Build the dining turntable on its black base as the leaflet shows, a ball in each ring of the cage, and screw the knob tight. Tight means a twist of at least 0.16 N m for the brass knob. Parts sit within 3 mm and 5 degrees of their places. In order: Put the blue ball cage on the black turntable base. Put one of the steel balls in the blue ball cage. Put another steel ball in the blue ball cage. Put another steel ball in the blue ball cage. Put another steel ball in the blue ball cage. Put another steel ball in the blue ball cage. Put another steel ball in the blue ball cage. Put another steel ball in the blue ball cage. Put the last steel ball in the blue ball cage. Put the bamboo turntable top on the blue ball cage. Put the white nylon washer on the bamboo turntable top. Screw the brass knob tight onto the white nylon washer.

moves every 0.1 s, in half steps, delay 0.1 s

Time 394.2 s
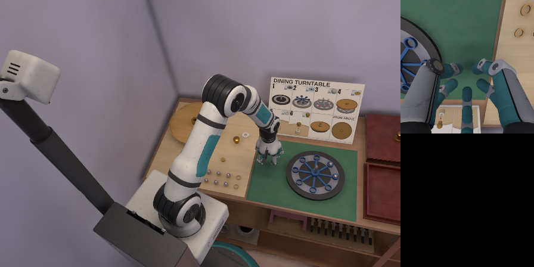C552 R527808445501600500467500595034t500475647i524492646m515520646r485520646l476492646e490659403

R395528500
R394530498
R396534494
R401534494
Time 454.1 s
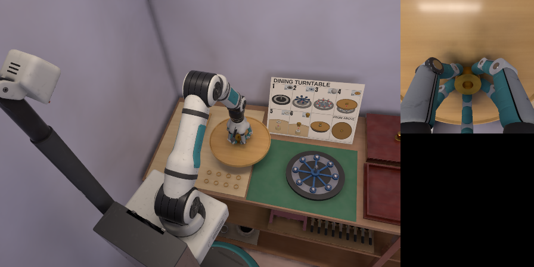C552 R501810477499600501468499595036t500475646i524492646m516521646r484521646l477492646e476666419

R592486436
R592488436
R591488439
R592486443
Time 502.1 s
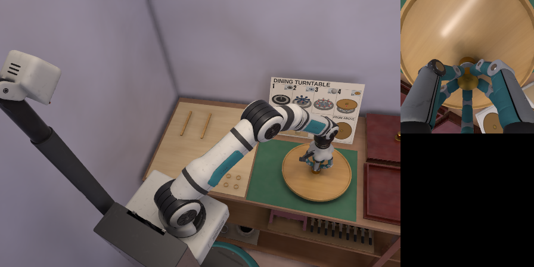C552 R581813435499600500560501580027t500479645i521492645m514518645r488517645l481494644e517683396

R499496503501606497500
R502496503502606499500
R502496503502606499500
R501496502500606500500
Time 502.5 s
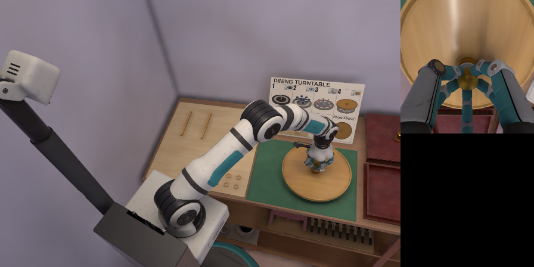C552 R581813434499600500597501522027t500479645i520492645m513518645r488517645l480494644e516683396

R501496502500606500500t500523485i470514477l529507480
R501496502501606497500
R501496502501606497500
R503496501502608499500
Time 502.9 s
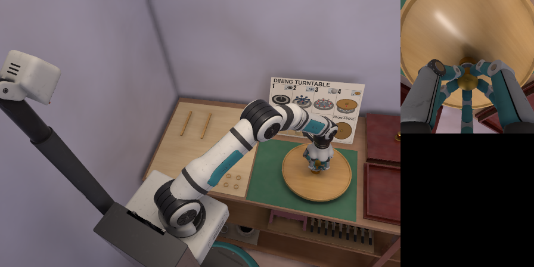C552 R581813434500600500584500446027t500479645i520492645m513518645r487517645l480494644e516682396

R504496500500608500500t500523485m481472477r520474477l530507479
R504496500500606500500
R504496500499606498500
R504496500499606498500
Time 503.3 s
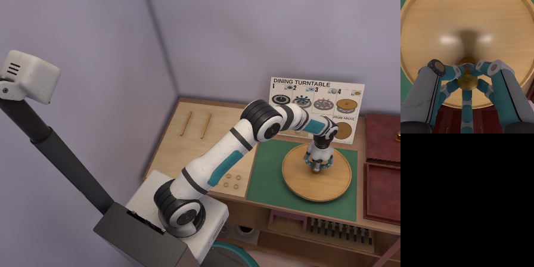C552 R580814435499600499510500401027t500479645i520492645m513518645r487517645l480494644e516683396

R504496500501606497500
R503496498501606497500
R503498498500602500500i469514476r520473476
R503498498500568500500
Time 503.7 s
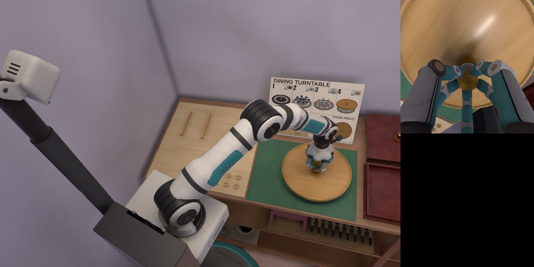C552 R580814435500600500437499422027t500479645i520493645m513519645r487517645l480494644e516683396

hold
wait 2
R499498498500500500500
Rt500523485m482471476
hold
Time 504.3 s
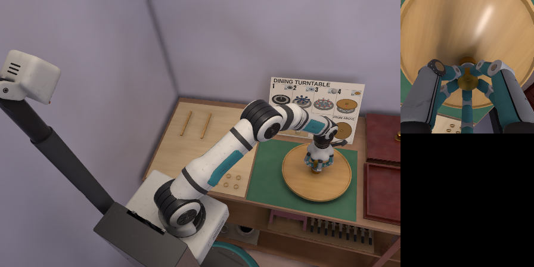C552 R580814435500600500429499430027t500479645i520493645m513519645r487517645l480494644e516683396

hold
R499498498
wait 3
R502496499500498500500t500518489i475511483m486477483r516479483l524505485
R502494499500494500500t500506497i491504496m495491496r506492496l509502496
R502494499502492499500t500499500i500500501m500499500r501500500l500500501
R502496499502490499500i501500500m501500500r500500499l499500500
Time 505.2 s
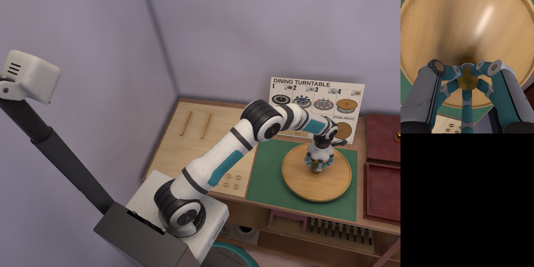C552 R580813435499600499430499429028t500479645i521493645m513519645r487517645l480494644e516683396

R502496499499478498500m500500499r500500499
R502498499499462498500t500499500i500500499m500500499r500500499l500500499
R500498500500432500500t500497500i502499499m501501499r500501499l499499499
R499498498500406500500i503499500m502501499r501502499l498499499
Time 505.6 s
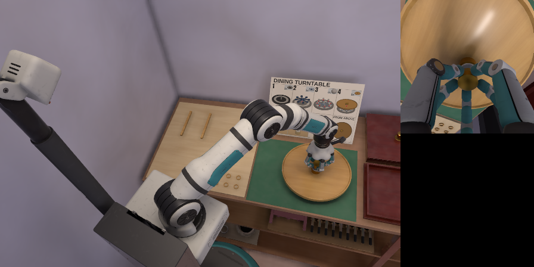C552 R581813435500600500449500414033t500477645i522493645m514521646r484520646l478493645e516683396

R499498498500396500500m502501499l497499499
R499498498500394500500m501501500
R499498498501394502500m500500501l499500500
R499498498501394502500
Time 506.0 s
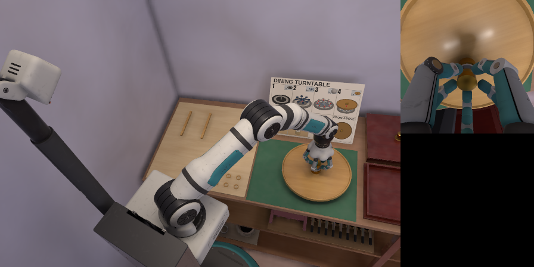C552 R581813435500600500514500401037t500475645i524492645m516522645r484522645l475492644e516683396

R499498498500394500500l501501500
R497500499500394500500r500499500
R497500499500394500500l502501500
R499500498502394499500
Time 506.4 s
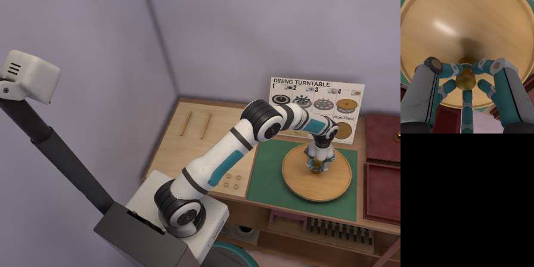C552 R581813435500600500586500450036t500475645i525492645m516522646r485521645l475492644e516683396

R499498498502394499500l502501500
R497496499500394500500
R498496501500394500500
R500498500500394500500
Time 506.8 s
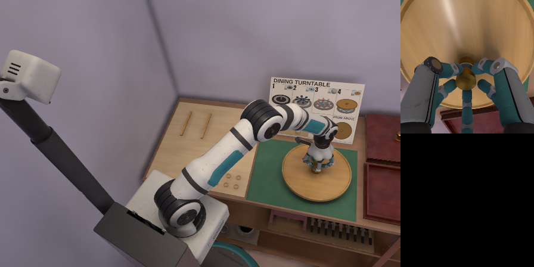C552 R581813435500600500596500527036t500474645i525492645m515522646r485521645l475492645e516682396

R499498498500394500500
R499498498500394500500
R499498498500394500500
R499498498500394500500t500501499
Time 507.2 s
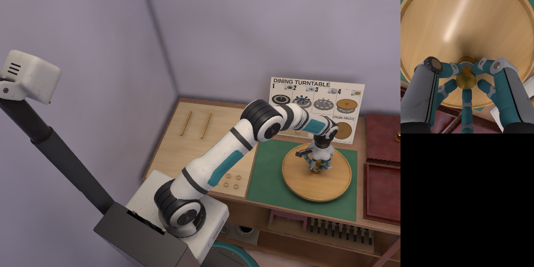C552 R581813435500600500556500583037t500474645i525492645m515522646r485521645l476492645e516683396

R499498498500394500500l500500499
R499498498500394500500
R496498498500394500500l499500500
R496498498500394500500
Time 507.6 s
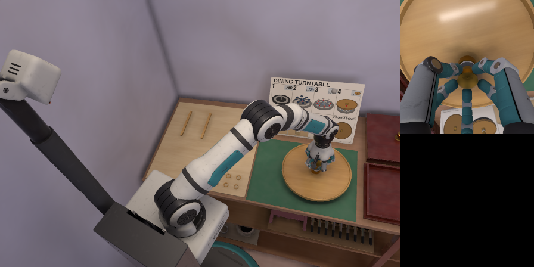C552 R581813436499600500479500598036t500474645i525492645m515522646r485521645l477493644e516683396

R499498498500394500500
R499498498500394500500t500498501i501499500m501501500r499502500l498499501
R497498499502394499500t500497502i502499501r498503501l497498502
R497498499502394499500t500496502i503499501m502502501l496498502
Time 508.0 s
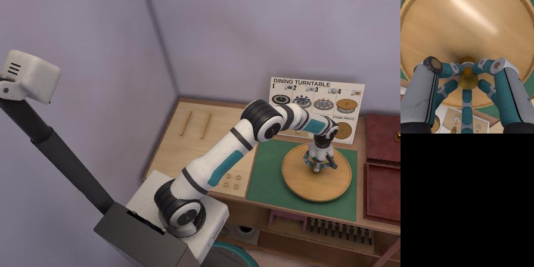C552 R581813436499600499415500553037t500474645i525492645m516522646r484521645l476493645e516683396

R499496498500394500500
R499496498500402500500
R499498498500438500500
R499498498500478500500
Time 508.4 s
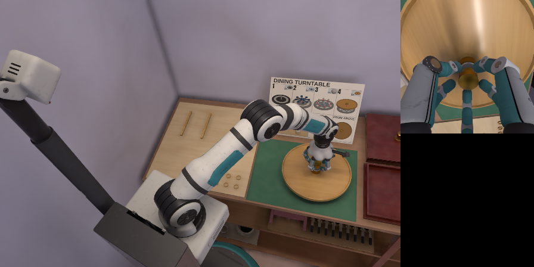C552 R581813436500600500402500478043t500471647i528491646m517524647r483523646l472491646e516683396

hold
hold
Rt500504500i498501500m498497500r502498500l503501500
Rt500505500i496502500m497496500r502497500l504502500
Rt500505500m497496500r502497500l504502500
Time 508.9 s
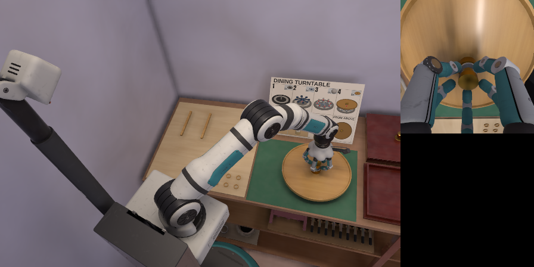C552 R581813435500600499405499469038t500473647i527491646m516522647r484522646l474491647e516683396

Rt500505500i496501500m497496500r502497500l505502500
Ri496501500m500499500r502497500l504501500
Rt500501500i498500500m499499499r501499500l501500500
Rt500505498i493502497m494492496r504495497l507502497
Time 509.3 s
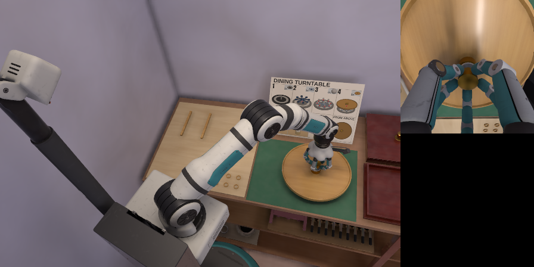C552 R581813435500600499405499469033t500477647i523493647m515521647r485520646l478493647e516683396

Rt500509495i488504493m490486492r508489493l513504493
Rt500511494i486505492m489485491r509488492l515504492
hold
R498496501502514499500i486505493m489485491r509488493l515504492
R499496498500540500500t500512493i484506491m488483489r510486491l517505490
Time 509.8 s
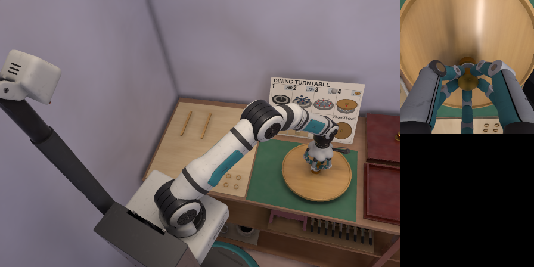C552 R581813435500600499405499470029t500479646i521493645m514519646r487518645l480494645e516683396

R499496498500568500500t500514493i482506490m486482488r511484490l519506489
R500498500500590500500t500515492i481507489m485481487r512483489l520506488
R500496500500602500500t500516491i479508487m484479484r513482487l522506486
R498496501499606498500t500517490i478508486m482478483r514481486l523507485
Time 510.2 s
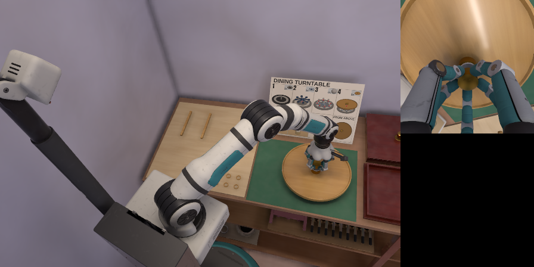C552 R581813435499600500401499515028t500479646i521493645m514519646r487518645l480494645e516683396

R498498501499606498500l523506485
R498498501502604499500
R498496501502604499500
R498498501500606500500
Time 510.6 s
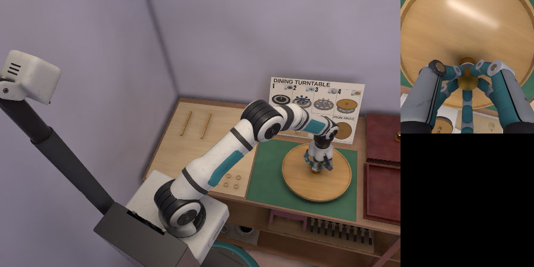C552 R581814435499600500442500581028t500479646i520492645m514518646r487518645l480494645e516683396

R498498501500606500500
R499498503500606500500i478510485
R499498503500606500500
R499498503500606500500
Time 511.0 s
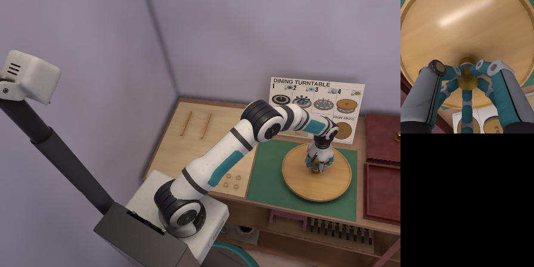C552 R581814435499600500517500598028t500479646i520492645m514518646r487517645l480493645e516683396

R499498503499606498500t500518489m482479483r514481486l524507485
R499498503499606498500t500519489i477510485
R499496503502606499500
R499496503502606499500t500519488m482478482r516481485l526508483
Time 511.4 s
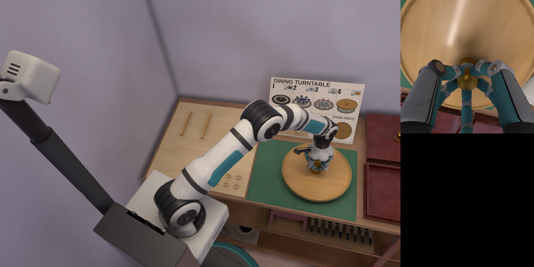C552 R581814435499600499583501556027t500479646i520492645m513518646r486517645l480493645e516683396

R501496502500604500500
R501496502500604500500
R501496502501606497500t500520488i476510484m482477481r516480484l527508482
R501496502501606497500t500521487i475510483m481476480r517479483l528508481
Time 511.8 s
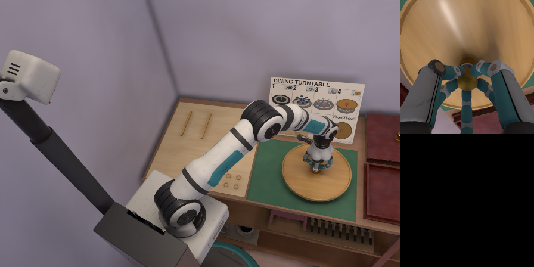C552 R581814435499600500598501481027t500479645i520493645m513518646r486517645l480493645e516683396

R503496501500606500500
R502496499500606500500
R502496499502606499500r518479483
R500498500502606499500
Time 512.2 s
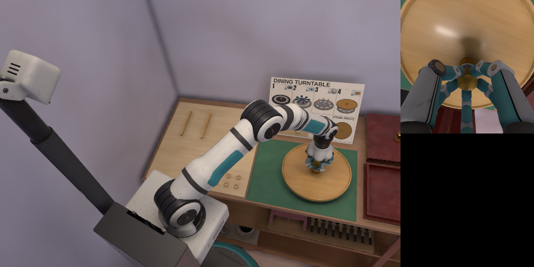C552 R581814435500600500554500416027t500479645i520493645m513518646r486517645l480493645e516683396

R500496500500606500500
R502496499499606498500
R503496501499606498500
R503496501500604500500
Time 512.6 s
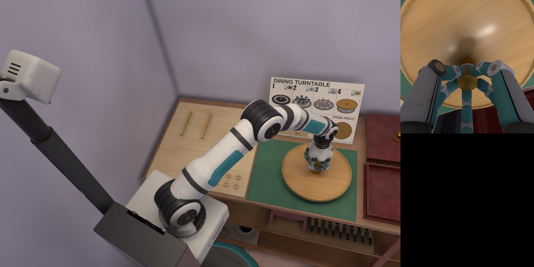C552 R580814435500600500477500403027t500479645i520493645m513518646r486517645l480493645e516683396

R502496499500582500500
R500496500502540499500m480475479r518478482l529508480
hold
hold
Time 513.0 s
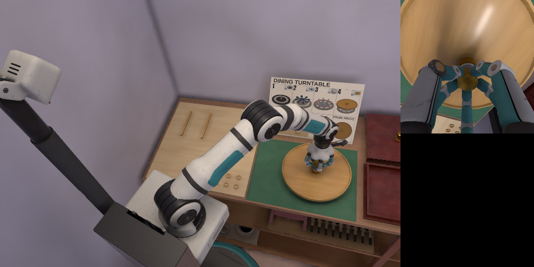C552 R581814435499600500428500430027t500480645i520493645m514518646r487517645l480494645e517683396

R501496502499496498500t500516491i480507488m484481485r514483487l523506486
R501496502499494498500t500506497i493503496m494493496r505494496l508502496
R500496500500492500500t500499500i500499500m500499500r501500500l500500501
R500498500500488500500i500499500m501500500r500500499l499500500
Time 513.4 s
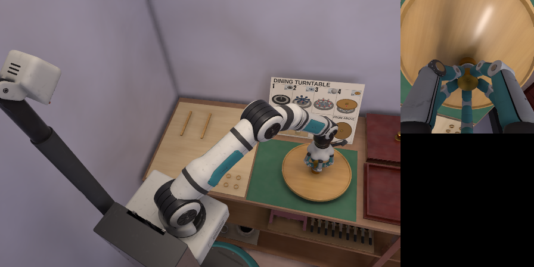C552 R581814435500600499429499429028t500479645i520494645m514519646r486518645l480494645e516683396

R500498500502476499500t500499500i500499500r500500499
R499498498502460499500i500499499m500500499r500500499l500500499
R499498498500434500500t500497500i502499500m501501499r500501500l497499500
R499498498500412500500t500496500i504498500m502502499r500503500l496498500
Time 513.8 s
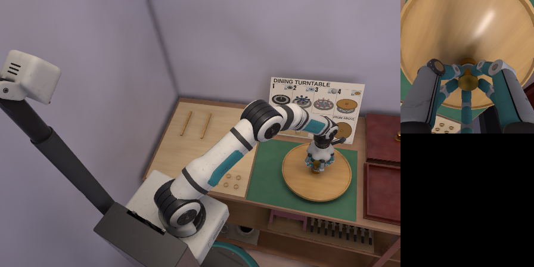C552 R581814435500600500448500414033t500478645i522493645m515521646r484520645l478493646e516683396

R498498497500402500500i503499500r500503500
R498498497500402500500l498499500
R499498498500402500500t500499500
R499498498500400500500t500498501i502500501m501501501l498500501
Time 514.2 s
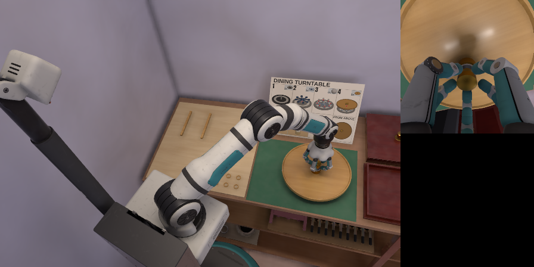C552 R581814435500600500509500400038t500474645i525491645m517522645r483522645l474491646e516683396

R497498499500400500500t500497501r499501501
R497498499501400502500t500497501i503499502m501501501
R497498499501400502500l498499500
R499500498500400500500m500501500
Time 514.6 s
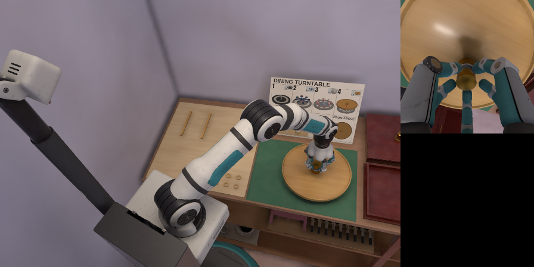C552 R581814435500600500581500441042t500471646i527491646m518523646r483523646l473491646e516683396

R500498500502402499500i501500500r500501500
R500498500500402500500
R499498498500400500500
R497498499500400500500
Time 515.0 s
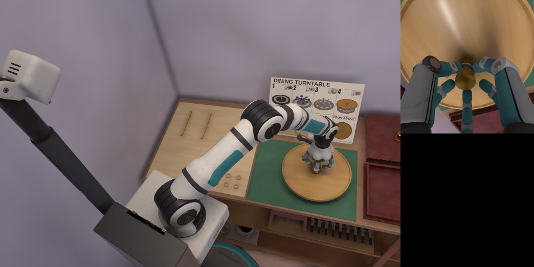C552 R582814435500600500599500512043t500471646i528491647m518524646r483524646l471491646e516683396

R498498497500400500500
R498498497500408500500
R499498498500442500500
hold
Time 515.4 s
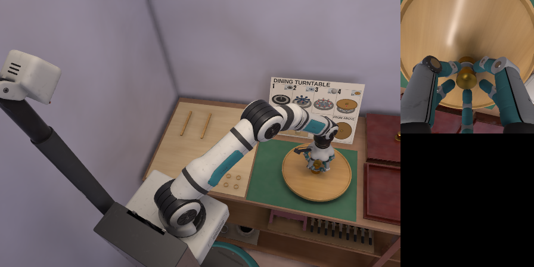C552 R582814435500600500572500569044t500471646i528491647m518524646r483524646l471491646e516683396

R497498499
hold
Rt500501500i498501500m499499500r500499500l501500500
Rt500505500i495502500m497496500r502497500l504501500
hold
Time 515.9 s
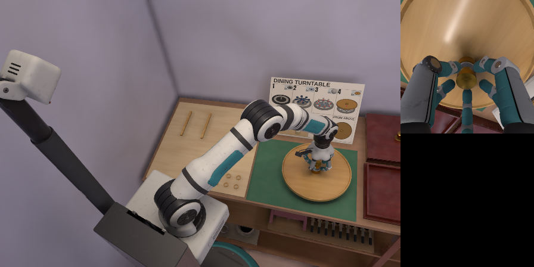C552 R582814435500600500566500575043t500471646i528491647m517524646r483524646l471491646e516683396

Rt500505500i495501500m497496500r503497500l504502500
Rt500499500i496501500m497496500r503497500l504502500
Rt500499500r502496500l504502500
R500498500500502500500t500502500m500499500r500499500l501500500
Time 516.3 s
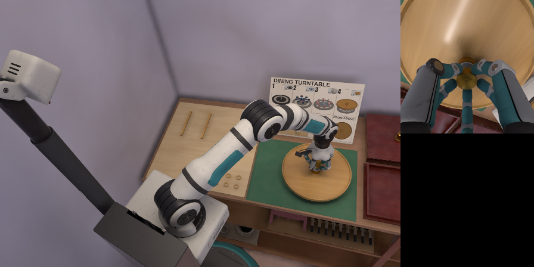C552 R581814435500600500566500575034t500475647i523493647m514520647r485521646l476492646e516683396

R499498498500516500500t500511496i488504494m493491495r506491495l511503495
R499498498500536500500t500517492i480507488m489484489r511485490l519506489
R500496500502554499500t500519490i475509484m485480485r514481486l524507485
R500496500502566499500t500516491i478508486m487482487r511484489l521506487
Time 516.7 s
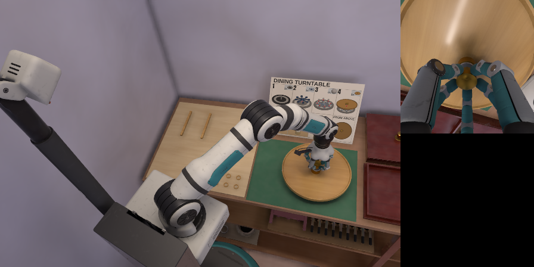C552 R581814435499600500575501566028t500477646i521493646m513517646r487517645l478494646e516683396

R500496500500572500500t500517491i476508485m486481486r512483488l523506486
R500496500500574500500t500519489i474509483m485479484r514481486l525506484
R500496500500574500500t500521487i472510480m483477481r515479483l528507481
R500496500500574500500t500521488i472510481l528507482
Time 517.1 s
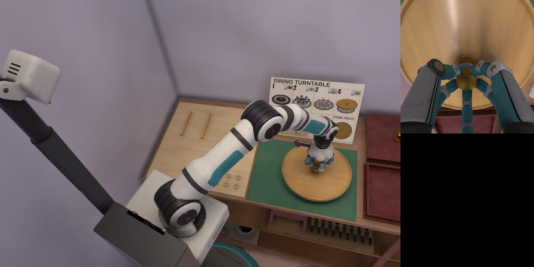C552 R581814435499600500599501512027t500477646i520493646m512517645r488517645l479494645e517683396

R500496500499574498500l528506482
R500496500501574497500t500521488i472510480m483476481r516479483l529507481
R500496500502574499500
R500496500500574500500
